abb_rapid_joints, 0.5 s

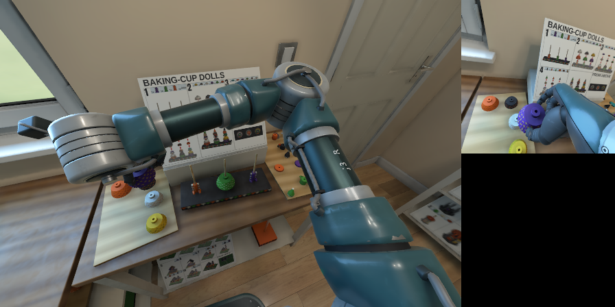R joints 108 10 -87 116 -113 97 -47, 447 142 975, 14 32 -94, 92 -38 1, 35, tips 15 11 124, 15 78 126, 6 44 66, -10 41 59, -21 40 54. Torso joints 556. Base. Head -14 43. Camera 133 -21 1282, 71 -18 -68, -25 -97 0
MoveAbsJ [107.6,10.2,-87.2,115.5,-112.8,97.3,-47.3], vmax, fine, tool0;
g_MoveTo 34.7;
Set_thumb [15.0,11.1,124.4];
Set_index [15.0,77.9,125.6];
Set_middle [6.4,43.7,66.2];
Set_ring [-9.6,41.2,59.0];
Set_little [-21.4,40.2,53.9];
Set_torso [555.7];
Set_base [0.0,0.0,0.0];
Set_head [-14.4,43.1];

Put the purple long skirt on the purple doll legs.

MoveAbsJ [107.6,28.1,-86.6,126.5,-111.8,95.8,-52.6], vmax, fine, tool0;
g_MoveTo 19.8;
Set_thumb [15.0,17.2,124.3];
Set_index [15.3,72.0,125.2];
Set_middle [6.4,43.7,66.1];
Set_ring [-9.6,41.3,58.6];
Set_little [-21.1,40.2,54.0];
Set_torso [556.9];
